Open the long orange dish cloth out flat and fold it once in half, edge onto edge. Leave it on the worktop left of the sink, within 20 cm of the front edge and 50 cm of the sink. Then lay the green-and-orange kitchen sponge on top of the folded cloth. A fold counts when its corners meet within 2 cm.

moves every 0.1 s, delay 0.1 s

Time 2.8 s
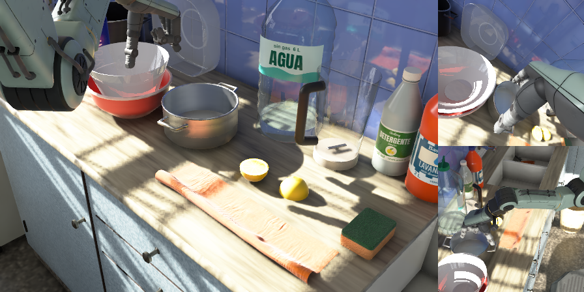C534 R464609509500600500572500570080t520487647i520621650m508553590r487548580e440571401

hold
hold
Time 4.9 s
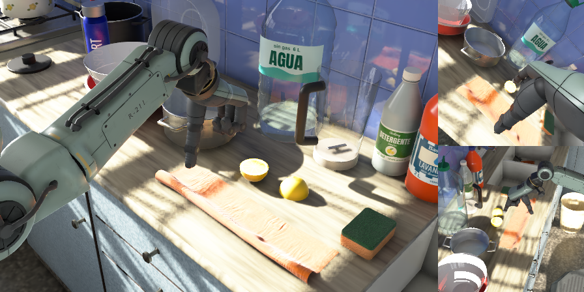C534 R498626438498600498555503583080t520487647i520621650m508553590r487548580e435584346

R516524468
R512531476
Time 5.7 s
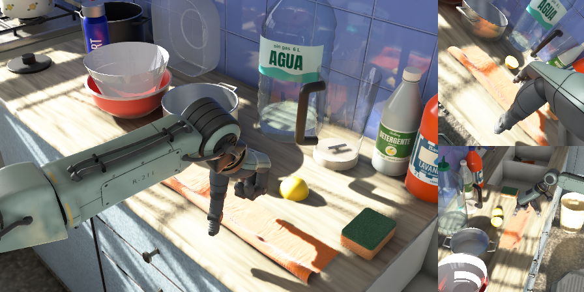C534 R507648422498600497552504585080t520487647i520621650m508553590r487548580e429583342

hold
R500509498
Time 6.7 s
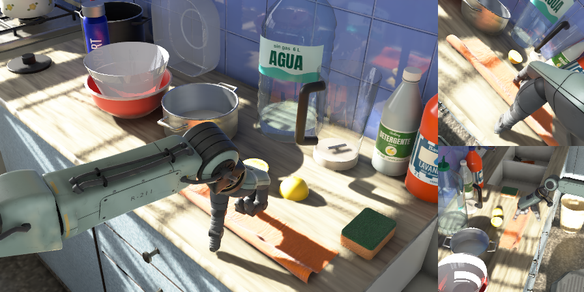C534 R507656421499600498552502585081t520487647i519622649m508553590r487548580e429583343

Ri501505498
Ri501506498
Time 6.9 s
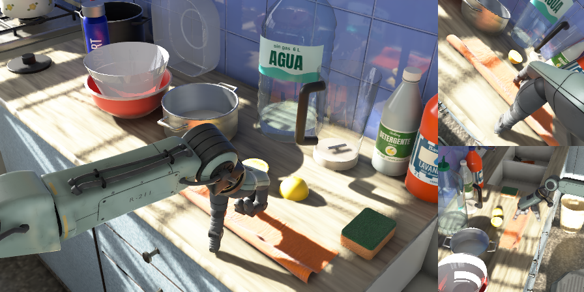C534 R507656421499600499552501585081t520487647i519622649m508553590r487548580e429583342

R500503500
R501500501i501505498
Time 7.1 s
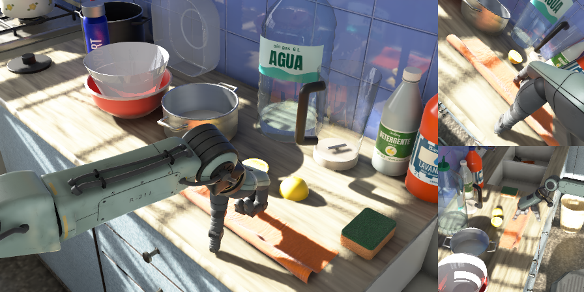C534 R507657421499600499552501585082t520487647i519624649m508553590r487548580e429583342

R503499504
R505500506
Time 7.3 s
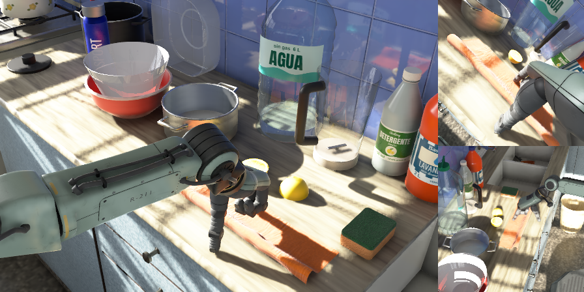C534 R507656421499600498552502585083t520487647i520625648m508553590r487548580e429583343

R506500506
R506501505i500505498
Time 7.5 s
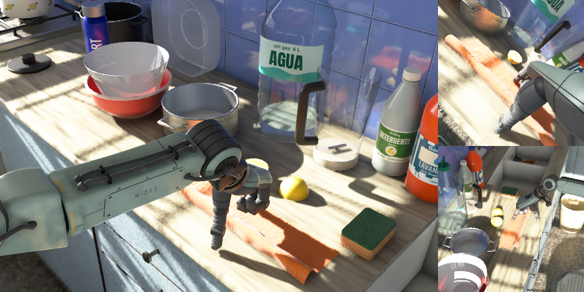C534 R508656422498600497552503585082t520487647i520624649m508553590r487548580e430583344

R507501506
R507501506
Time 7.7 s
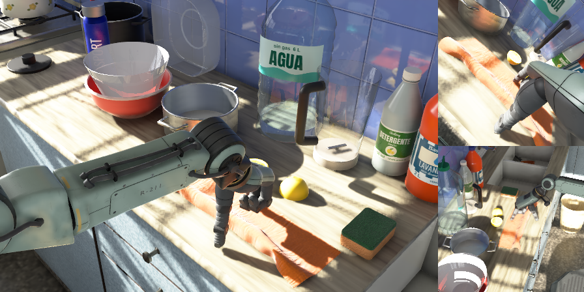C534 R510656423498600497552503585082t520487647i520624649m508553590r487548580e432584345

R506501506i500505498
R506501505
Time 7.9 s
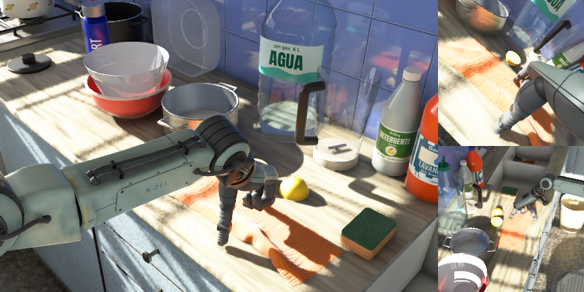C534 R511656424498600497552503585083t520487647i520625648m508553590r487548580e434584346

R504500503
R501500501
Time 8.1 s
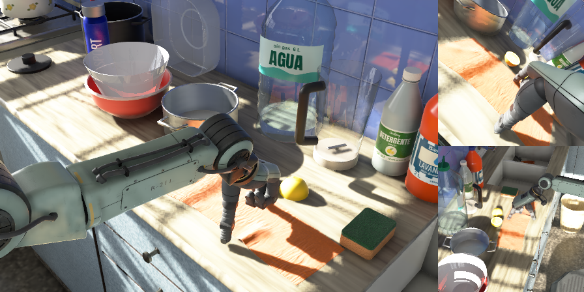C534 R513656426498600497552503585083t520487647i520626648m508553590r487548580e435584347

hold
Ri499503498
hold
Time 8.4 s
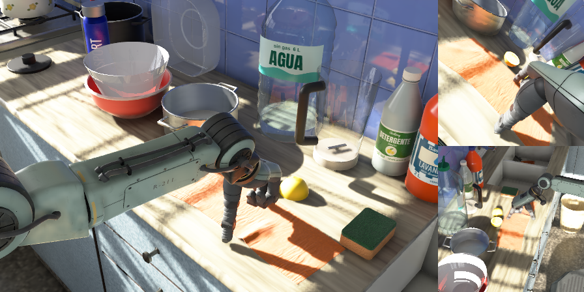C534 R513656426498600497552504585083t520487647i520626648m508553590r487548580e435584347

R497501498
R495501495i500503498
R494501494
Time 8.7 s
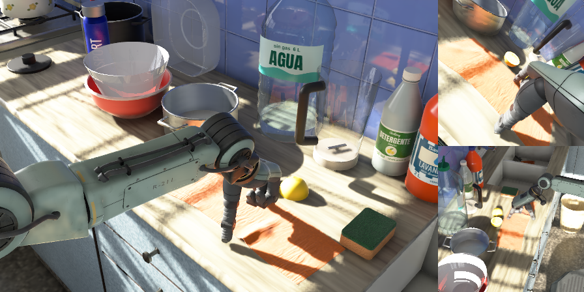C534 R512656426498600497552504585083t520487647i519625648m508553590r487548580e435584347

R494501494i501504498
R494501494i501505498
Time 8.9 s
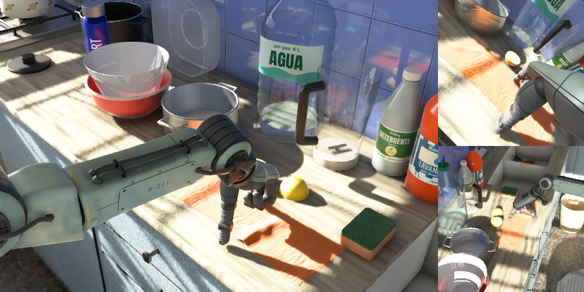C534 R511656424498600497552503585083t520487647i519625648m508553590r487548580e433584346

R494501494
R494501494i500505497
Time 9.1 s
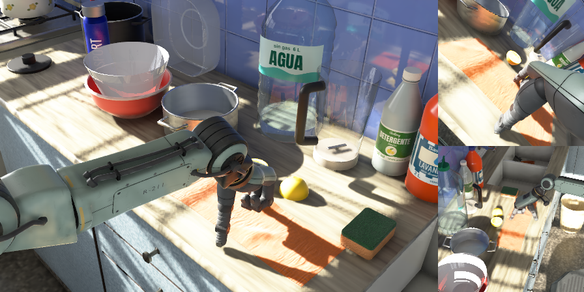C534 R510656423498600497552503585083t520487647i520625648m508553590r487548580e432584345

R494500495i500505497
R496500497
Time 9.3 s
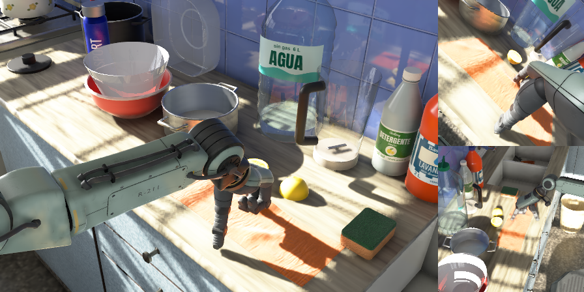C534 R509656422498600497552503585083t520487647i520626648m508553590r487548580e430583344

Ri500505497
hold
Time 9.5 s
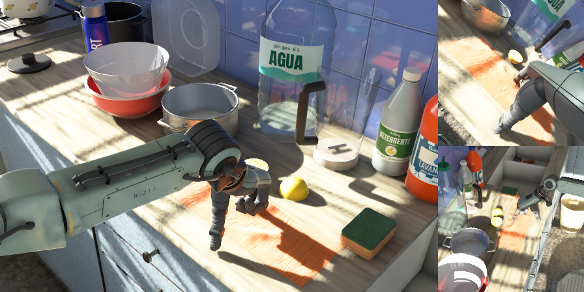C534 R507656421498600497552504585083t520487647i520626648m508553590r487548580e430583343

hold
R498500498i500506497
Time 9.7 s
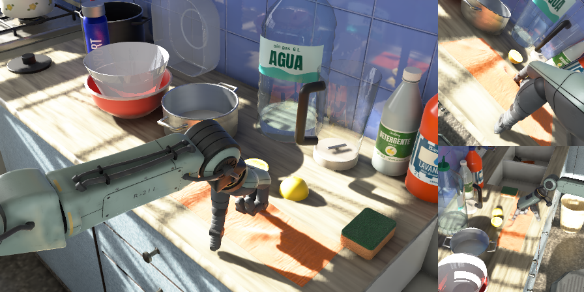C534 R508656421498600497552504585083t520487647i520626648m508553590r487548580e430583343

R495500495
R494501494i500505498
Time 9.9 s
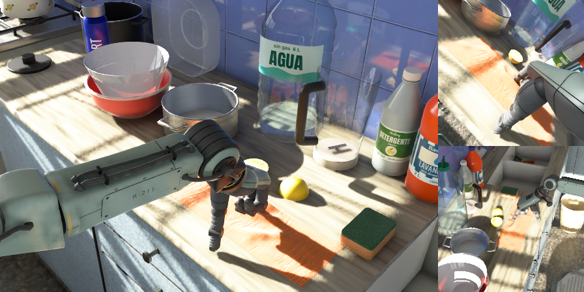C534 R507656420498600497552504585084t520487647i520627647m508553590r487548580e429583343

R495501495i500503498
R497500497
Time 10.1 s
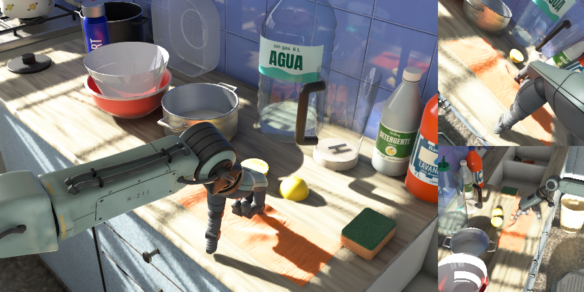C534 R506656419498600497552504585084t519487647i520629647m508553590r487548580e428583342

Ri500502499
Ri500503498
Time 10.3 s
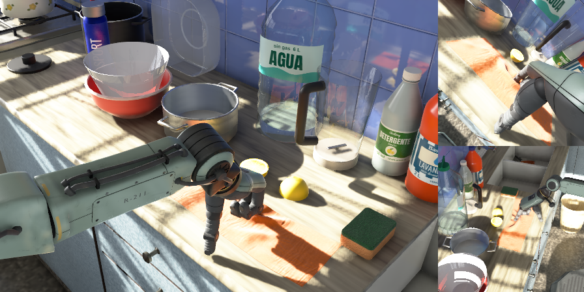C534 R505656418498600497552504585083t519487647i520627648m508553590r487548580e427583341

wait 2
R502500503
R505501505
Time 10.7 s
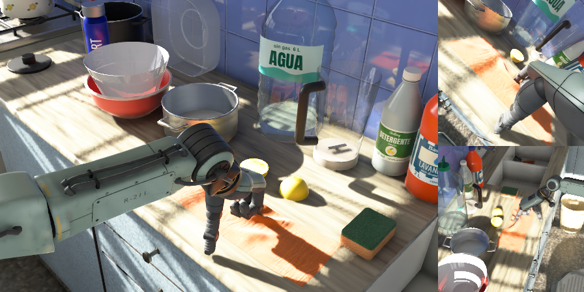C534 R505656419498600497552504585083t519487647i520626648m508553590r487548580e427583341

R507501506
R507500506i500505497
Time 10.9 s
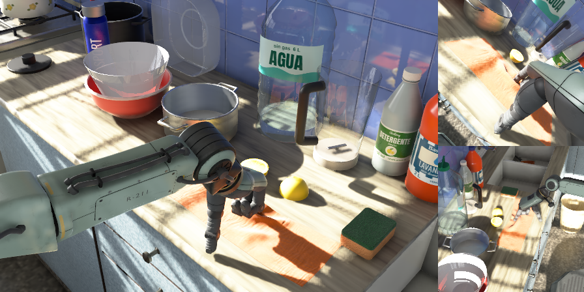C534 R506656420498600497552504585083t519487647i520626648m508553590r487548580e428583342

R507500506i500506497
R506501506
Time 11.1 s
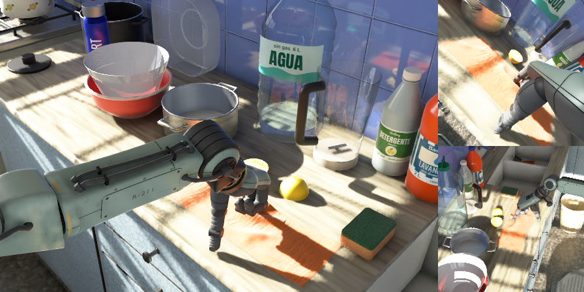C534 R508656421498600497552504585083t519487647i520626648m508553590r487548580e430583343

Ri500506497
R501500501
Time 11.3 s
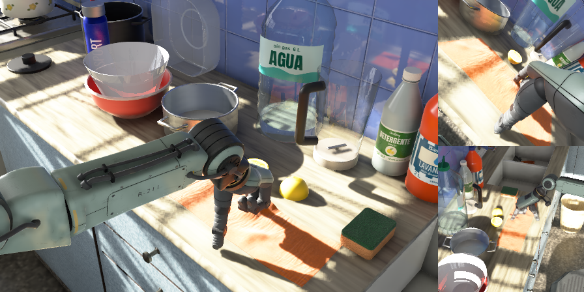C534 R509656422498600497552504585083t519487647i520627648m508553590r487548580e431583344

hold
hold
R497490500
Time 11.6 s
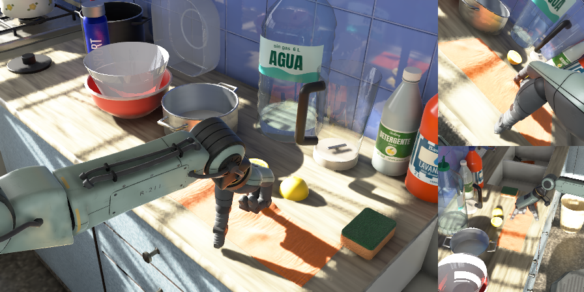C534 R509656422498600497552504585084t519487647i520627648m508553590r487548580e431584344

R494480501500499500500
R492484502500494500500i500501500
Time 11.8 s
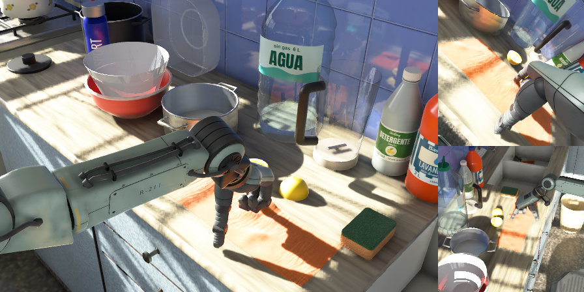C534 R509655422498600497552504585084t519487647i520627648m508553590r487548580e431583344

R490494502500488500500i500499500
R486499502500485500500i500498501
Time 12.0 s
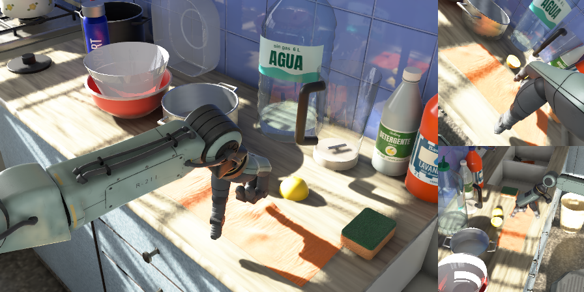C534 R507651423498600497549504587084t519487647i520627648m508553590r487548580e430583343

R482500503500483501500
R479500503500482501500
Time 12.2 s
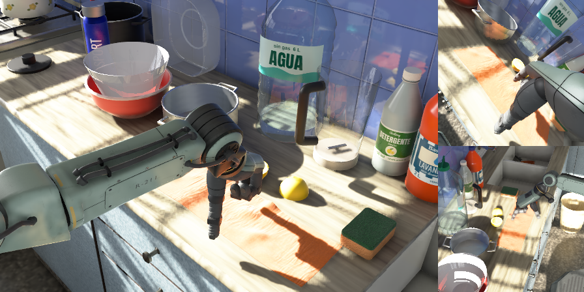C534 R504650423499600497539503592083t519487647i520626648m508553590r487548580e430583343

R479500504500482500500
R478500504500482500500
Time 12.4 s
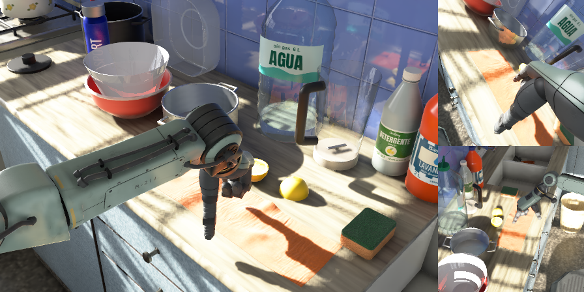C534 R500650424499600496526504597083t519487647i520625648m508553590r487548580e430583343

R479500503500482501500
R484501502500483501500
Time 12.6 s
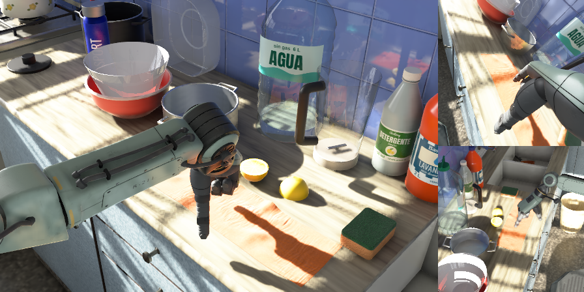C534 R495650425500600496512504599083t519487647i520625648m508553590r487548580e430583343

R490502502500485501500
R491505502500491501500
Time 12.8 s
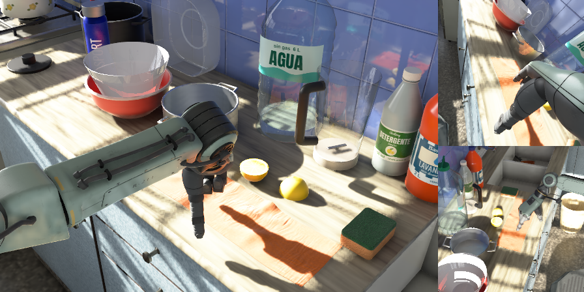C534 R491650425501600496499504600083t519487647i520625648m508553590r487548580e430583343

R492509502
R494513500500499500500
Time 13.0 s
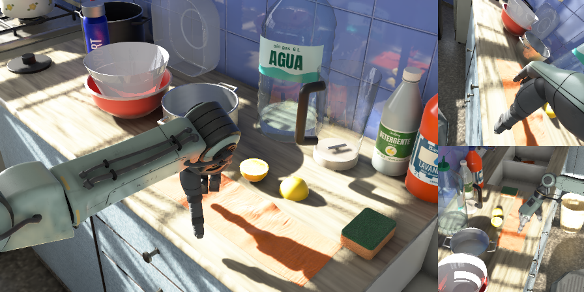C534 R489651426501600496491504599083t519487647i520625648m508553590r487548580e431583344

R498513500
R498508499
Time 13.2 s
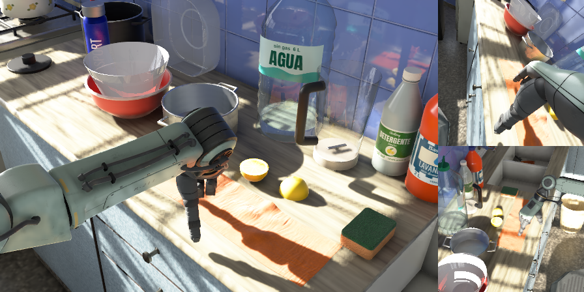C534 R488654426501600496490504599083t519487647i520625648m508553590r487548580e431583343

R498503498
R496501495
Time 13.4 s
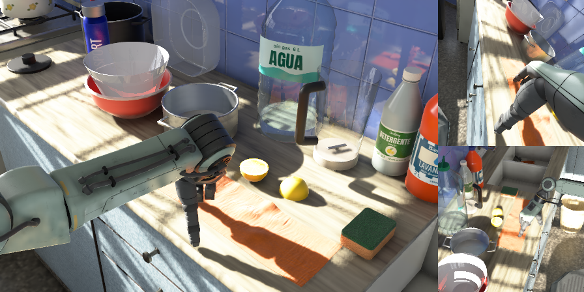C534 R487656426501600496490504599083t519487647i519625648m508553590r487548580e431583343

R494500494
R494500495
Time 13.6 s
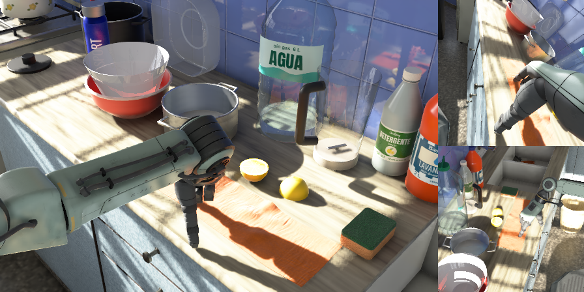C534 R487656425501600497490504599083t519487647i519626648m508553590r487548580e430583342

R495501496
R497501497
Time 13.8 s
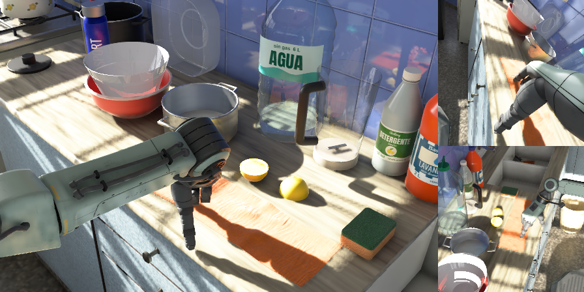C534 R485656424501600496490504599083t519487647i519626648m508553590r487548580e428583341

hold
Ri501498501
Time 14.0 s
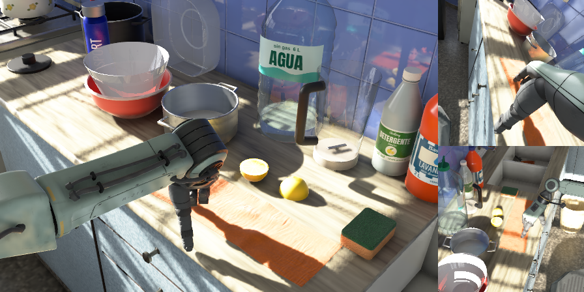C534 R484656423501600497490503599083t519487647i519626648m508553590r487548580e428583341

hold
R500498500t500502500i500497501
R500489500t500505501i500495501
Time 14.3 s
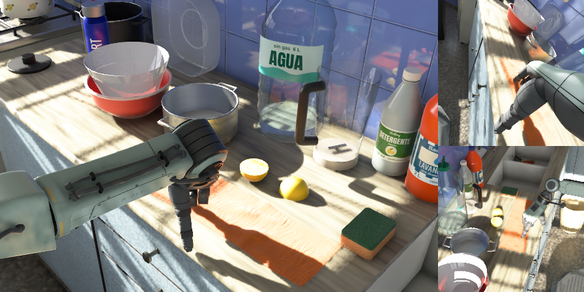C534 R484656423501600497490503599083t519487647i520626648m508553590r487548580e428583341

R502479500t500508501i500492501
R508475498t500509501i500491501
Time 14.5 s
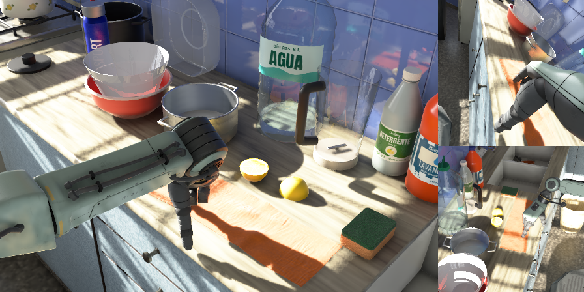C534 R484654423501600496490504599078t520490648i520622649m508553590r487548580e427583340

R514478495t500510500i500491500
R516487495500495500500t500510500i500490500
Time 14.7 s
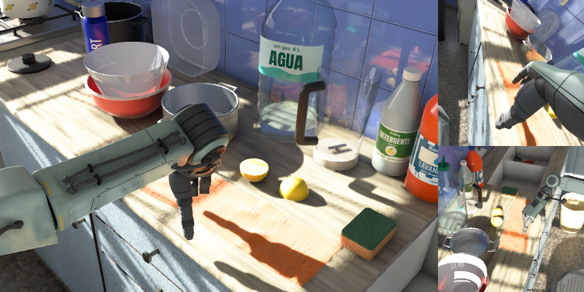C534 R486649423501600496490504599069t520496649i520616650m508553590r487548580e427583341

R517495495500490501500t500510500i500490500
R525498492500486501500t500510500i500490500
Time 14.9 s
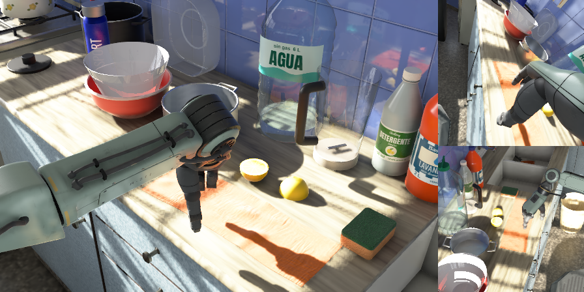C534 R489645421501600497487503599059t520502649i520609650m508553590r487548580e429583343

R535499489500483500500t500511500i500490500
R541499487500482501500t500510500i500490500
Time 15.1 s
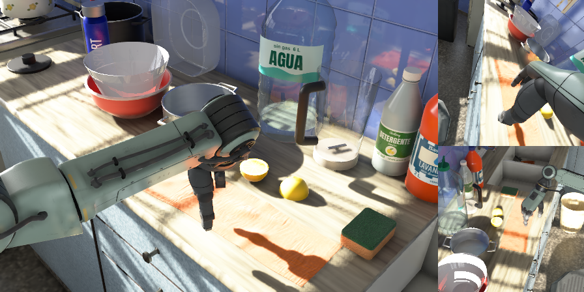C534 R494645420501600497477503597050t520509649i520603650m508553590r487548580e434584347

R543499486500482501500t500510500i500490500
R543499485500482500500t500509500i500489500
